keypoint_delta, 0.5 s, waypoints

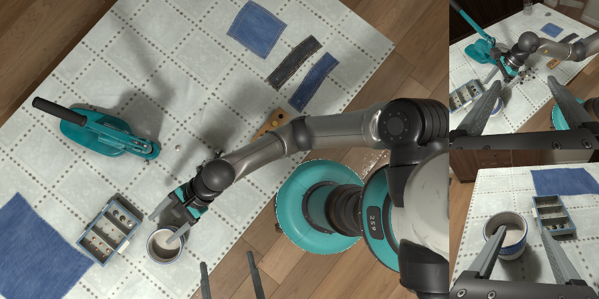R -149 938 -87, -61 58 -54, -63 6 78, 61. L 9 738 -137, -16 63 76, 97 -3 23, 80. Camera 1805, 0 99 11, 100 0 0

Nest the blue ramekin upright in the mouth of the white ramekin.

R534449530513499485488501514 L500500500
